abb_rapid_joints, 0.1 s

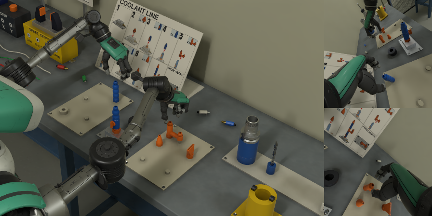R joints 105 -11 -84 32 -109 62 -153, 702 112 97, 0 0 -100, 94 33 0, 38, tips 15 21 125, 24 73 125, 6 73 125, -10 40 66, -21 39 60. L joints 89 46 -41 50 90 -95 -59, 628 385 126, 0 0 -100, -50 87 0, 52, tips 15 -13 125, 24 -80 125, 6 -80 125, -10 -41 66, -21 -39 60. Torso joints 180. Camera -70 -1083 1249, 41 67 -62, 86 -50 3
T_ROB_R: MoveAbsJ [105.3,-10.8,-84.0,32.1,-108.7,62.1,-153.0], vmax, fine, tool0;
T_ROB_R: g_MoveTo 37.5;
T_ROB_R: Set_thumb [15.3,20.7,124.6];
T_ROB_R: Set_index [23.6,73.4,125.4];
T_ROB_R: Set_middle [6.4,73.1,125.1];
T_ROB_R: Set_ring [-9.9,40.3,66.0];
T_ROB_R: Set_little [-21.4,39.0,59.6];
T_ROB_L: MoveAbsJ [88.6,46.4,-41.4,49.9,89.7,-94.8,-59.3], vmax, fine, tool0;
T_ROB_L: g_MoveTo 51.7;
T_ROB_L: Set_thumb [15.1,-13.4,124.5];
T_ROB_L: Set_index [24.0,-79.9,125.0];
T_ROB_L: Set_middle [6.3,-80.4,125.2];
T_ROB_L: Set_ring [-9.8,-40.6,66.4];
T_ROB_L: Set_little [-21.5,-38.7,59.7];
Set_torso [180.3];

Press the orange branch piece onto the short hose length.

T_ROB_R: MoveAbsJ [105.2,-10.6,-84.1,32.5,-108.8,62.1,-152.8], vmax, fine, tool0;
T_ROB_R: g_MoveTo 37.7;
T_ROB_R: Set_thumb [15.5,20.5,124.7];
T_ROB_R: Set_index [23.8,74.1,125.6];
T_ROB_R: Set_middle [6.3,72.6,125.3];
T_ROB_R: Set_ring [-10.0,40.5,65.4];
T_ROB_R: Set_little [-21.1,39.0,60.4];
T_ROB_L: g_MoveTo 51.9;
T_ROB_L: Set_thumb [15.3,-14.2,123.8];
T_ROB_L: Set_middle [6.3,-80.1,125.2];
T_ROB_L: Set_ring [-9.9,-40.7,66.5];
T_ROB_L: Set_little [-21.3,-38.7,59.7];
